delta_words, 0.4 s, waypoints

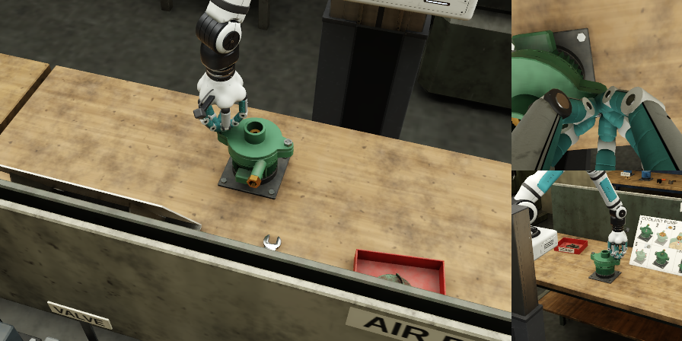R -67 952 944, 0 100 -1, -21 0 98, 8, tips 0 -8 143, 10 -6 145, 12 5 145, 4 13 143, -11 0 144. Base. Camera 1090, 1 76 65, 100 -1 0

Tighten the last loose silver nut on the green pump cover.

R up 4 away 1 cw 1 open 23t500485503i511499502m501514502r482505503l489493503
